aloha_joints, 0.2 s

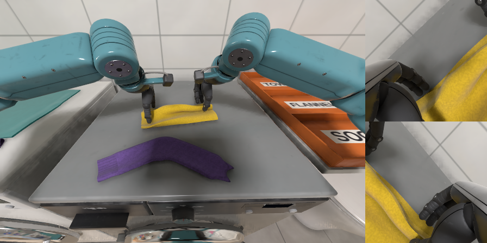R joints 122 29 -76 100 67 -83 56, 644 -67 34, 5 1 -100, 96 27 5, 33, tips 14 23 124, 21 71 125, 4 71 125. L joints 126 31 -83 107 68 -94 79, 619 109 20, -1 0 -100, -99 -11 1, 71, tips 15 -4 124, 21 -90 125, 4 -90 125. Torso joints 55. Base. Head 0 40. Camera 282 0 259, 76 0 -65, 0 -100 0
[2.204, 0.548, -1.440, 1.868, 1.186, -1.646, 1.378, 0.74, 0.015, -0.004, 0.124, 0.021, -0.090, 0.125, 0.004, -0.090, 0.125, 2.129, 0.500, -1.334, 1.752, 1.174, -1.455, 0.969, 0.34, 0.014, 0.023, 0.124, 0.021, 0.071, 0.125, 0.004, 0.071, 0.125, 0.055, 0.000, 0.000, 0.000, 0.000, 0.701]

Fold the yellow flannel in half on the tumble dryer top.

[2.203, 0.549, -1.442, 1.871, 1.182, -1.645, 1.379, 0.73, 0.014, -0.005, 0.124, 0.021, -0.090, 0.126, 0.004, -0.090, 0.125, 2.117, 0.507, -1.337, 1.762, 1.165, -1.446, 0.970, 0.34, 0.015, 0.023, 0.124, 0.021, 0.071, 0.125, 0.004, 0.071, 0.125, 0.055, 0.000, 0.000, 0.000, 0.002, 0.701]
